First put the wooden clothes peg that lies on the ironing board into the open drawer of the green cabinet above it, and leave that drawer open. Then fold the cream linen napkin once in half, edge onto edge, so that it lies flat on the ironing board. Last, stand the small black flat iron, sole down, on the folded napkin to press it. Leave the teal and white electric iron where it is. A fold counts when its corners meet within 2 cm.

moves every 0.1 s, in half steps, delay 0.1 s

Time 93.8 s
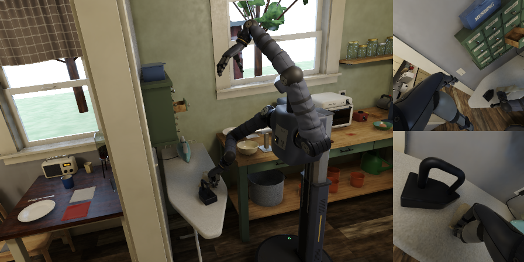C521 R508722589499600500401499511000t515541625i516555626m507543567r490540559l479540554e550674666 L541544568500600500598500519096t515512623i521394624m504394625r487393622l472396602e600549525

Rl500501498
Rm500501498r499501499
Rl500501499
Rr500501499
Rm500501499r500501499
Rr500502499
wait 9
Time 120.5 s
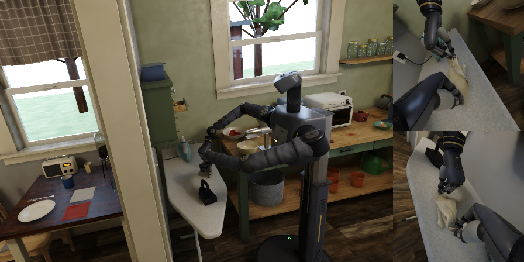C521 R499712656500600500434500425000t514541625i516554626m507545563r490543556l478542551e580634704 L500719619500600500532500405000t513459626i517450625m507455563r490457556l478458551e552657533

L512466488500476500500
L514470484500470500500t502496499i500499500m500500501r500500501l500500501
L513478486500474500500t502499498m500501505r500501504l501501504
L509484491500480500500i500499500m500501507r500502507l501502506e498500479
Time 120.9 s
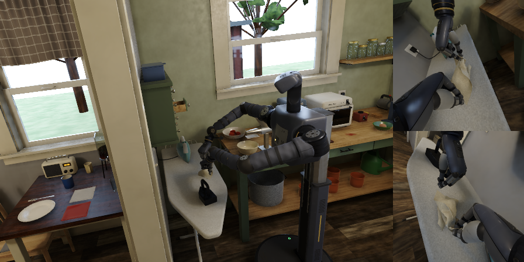C521 R499712656500600500434500425000t514541625i516554626m507545563r490543556l478542551e580634704 L503712616500600500549500413000t513459626i517448626m507455563r490457556l478458551e549653525

L504492495500488500500m500501508r500502507l501502506
Lt501494498i501505499m500500503r500501503l500501502
Lt501493498r500500499
Lm500500498l500499498
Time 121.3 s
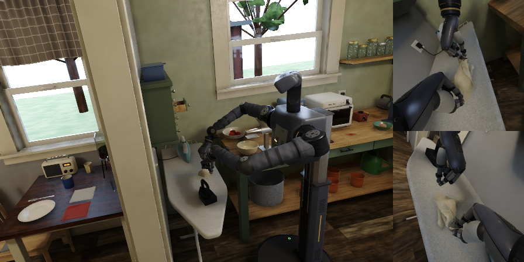C521 R499712656500600500434500425000t514541625i516554626m507545563r490543556l478542551e580634704 L504711615500600500555500417000t514459624i517448626m507456571r490460563l478461557e549653522

hold
Lm500500498
hold
Lt501495498
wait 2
Li501503499
Lt501501499i500497500m500500502r500500501l501500501
Lt501510500i498485502m500500505r500500502l501501503
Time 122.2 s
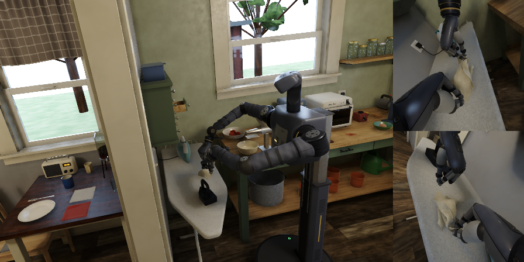C521 R499712656500600500434500425000t514541625i516554626m507545563r490543556l478542551e580634704 L504711615500600500555500416000t514460624i518449625m507456568r490459561l478460555e549653522

Lt500515500i498482501m500500506r500501503l500501504
Li498483500r500501503l500501503
Lt500507500i499492498r500500502
Lr500500502
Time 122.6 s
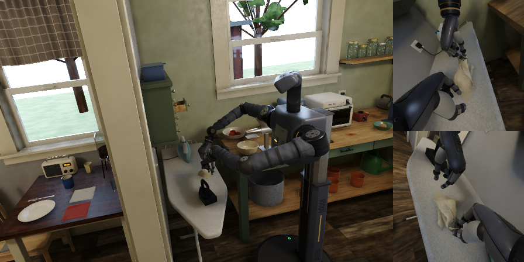C521 R499712656500600500434500425000t514541625i516554626m507545563r490543556l478542551e580634704 L504711615500600500555500416014t514474624i516434626m507456574r490460565l479461559e549653522

Lt501500500
Lr500500501
Lt500499500
L499500502500504500500t500499500
L496504505502512501500
L493510510504520502500
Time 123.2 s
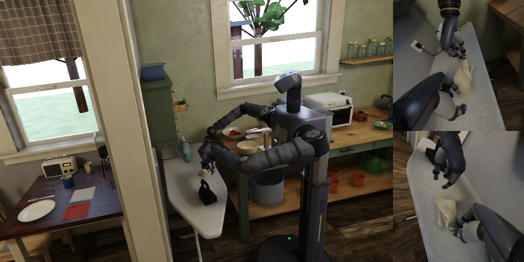C521 R499712656500600500434500425000t514541625i516554626m507545563r490543556l478542551e580634704 L504711615500600500554500416015t515474624i515432626m507456574r490460566l479461559e549653522

L492512514505526502500
L492514518507530503500
L490514517507530503500
L492518514505528502500
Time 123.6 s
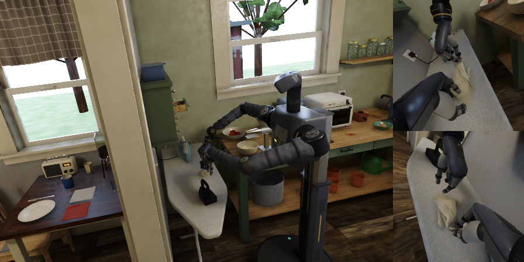C521 R499712656500600500434500425000t514541625i516554626m507545563r490543556l478542551e580634704 L502714618499600504538504407015t515474624i515432626m507456574r490460566l479461559e551656526

L494524508504520502500
L498526505502510501500
L499520502
L501514498
